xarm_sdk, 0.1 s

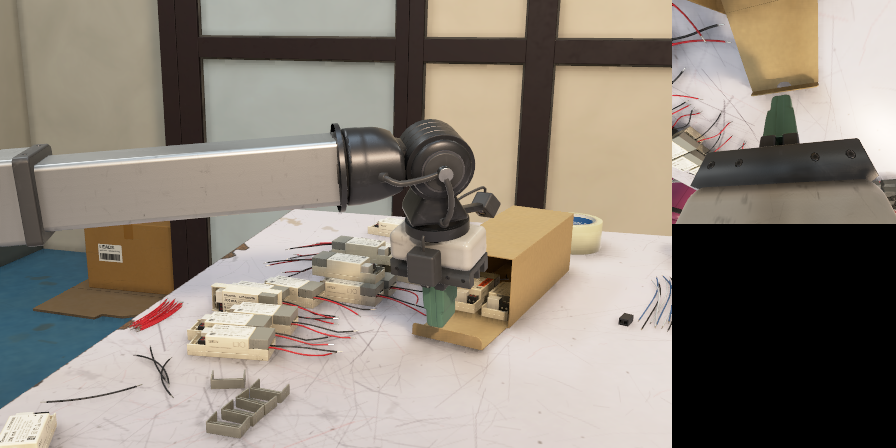R 954 -376 48, 16 10 -98, 51 -86 0, 0. Camera 458 -1039 368, 46 85 -26, 88 -48 0
arm.set_servo_cartesian([954.1, -375.9, 47.6, -179.8, -10.9, 30.3])
arm.set_gripper_position(0)

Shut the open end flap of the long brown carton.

arm.set_servo_cartesian([951.7, -377.5, 44.1, -179.9, -10.4, 30.1])
arm.set_gripper_position(2)
